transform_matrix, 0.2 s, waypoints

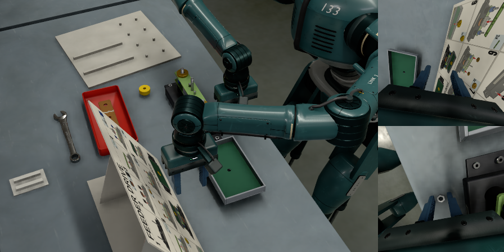R 304 -51 14, -1 0 -100, 100 -8 -1, 30. L 578 222 158, 0 -1 -100, 100 -8 0, 50. Base. Camera 933 973 1128, -31 -65 -69, -90 44 -2
right matrix: 0.084 0.996 -0.008 0.304 0.996 -0.084 0.002 -0.051 0.002 -0.008 -1.000 0.014; gripper: 0.030
left matrix: 0.076 0.997 -0.002 0.578 0.997 -0.076 -0.006 0.222 -0.006 -0.001 -1.000 0.158; gripper: 0.050
base: 0.000 0.000 0.000

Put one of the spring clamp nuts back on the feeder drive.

right gripper: 0.000
